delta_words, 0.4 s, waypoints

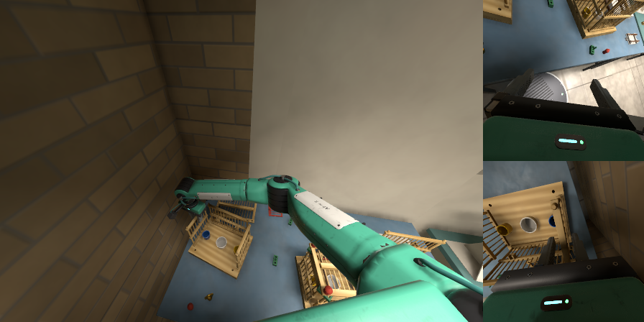R -213 702 411, 1 100 -1, -91 2 42, 32. L -25 724 -28, 60 69 41, 75 -32 -57, 110. Base. Head -10 40. Camera 892, 0 65 76, 100 0 0

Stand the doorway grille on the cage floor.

R right 5 up 42 near 1 tipaway 0 L right 0 B500500500
